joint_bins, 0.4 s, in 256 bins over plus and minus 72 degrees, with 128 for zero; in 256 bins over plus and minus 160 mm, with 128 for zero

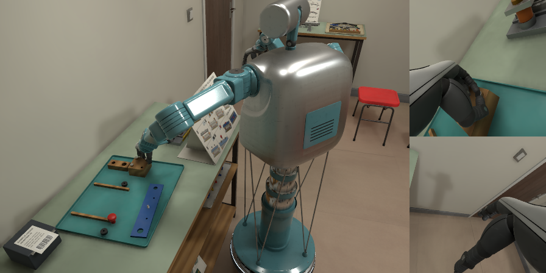R joints 48 18 -23 116 20 -112 30, 515 -181 242, 0 0 -100, 100 0 0, 96, tips 15 -12 123, 21 106 124, 4 106 125. L joints 90 111 -126 110 39 -13 45, 293 552 44, 5 1 -100, -98 -16 -5, 3, tips 18 -33 106, 18 -58 108, 6 -44 68. Torso joints 345. Base. Camera -771 836 898, 72 -40 -57, -50 -86 -3

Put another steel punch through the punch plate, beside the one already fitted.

128 128 128 128 128 128 128 255 128 128 128 128 128 128 128 128 128 126 128 130 128 129 128 127 1 128 128 128 128 128 128 128 128 126 128 128 128 128
